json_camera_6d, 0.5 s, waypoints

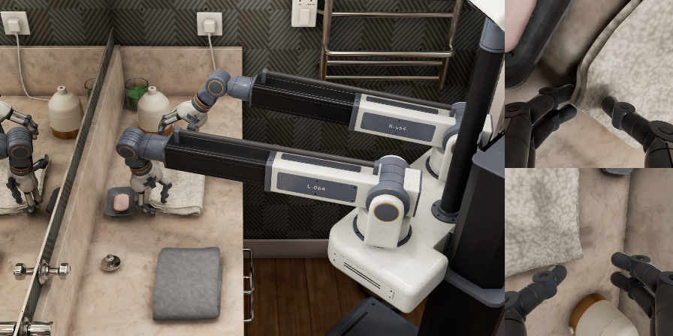R -244 -91 1997, -61 62 50, -79 -44 -42, 46, tips 0 -32 145, 12 31 147, -12 31 147. L -273 100 1885, 17 67 72, 79 -53 31, 25, tips 0 21 145, 12 -20 146, -12 -20 146. Camera 1308, 1 -78 -63
{"right": {"position": [-0.244, -0.091, 1.997], "rotation": [0.039, 0.654, -0.756, -0.794, -0.439, -0.421], "gripper": 0.046, "thumb": [0.000, -0.032, 0.145], "index": [0.012, 0.031, 0.147], "middle": [-0.012, 0.031, 0.147]}, "left": {"position": [-0.273, 0.100, 1.885], "rotation": [-0.593, -0.515, 0.619, 0.787, -0.531, 0.313], "gripper": 0.025, "thumb": [0.000, 0.021, 0.145], "index": [0.012, -0.020, 0.146], "middle": [-0.012, -0.020, 0.146]}}

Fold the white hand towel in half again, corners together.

{"right": {"position": [-0.244, -0.091, 1.997], "rotation": [0.039, 0.654, -0.755, -0.794, -0.439, -0.421], "gripper": 0.046, "thumb": [0.000, -0.032, 0.145], "index": [0.012, 0.031, 0.147], "middle": [-0.012, 0.031, 0.147]}, "left": {"position": [-0.273, 0.102, 1.883], "rotation": [-0.535, -0.539, 0.650, 0.827, -0.493, 0.271], "gripper": 0.024, "thumb": [0.000, 0.021, 0.145], "index": [0.012, -0.020, 0.146], "middle": [-0.012, -0.020, 0.146]}}
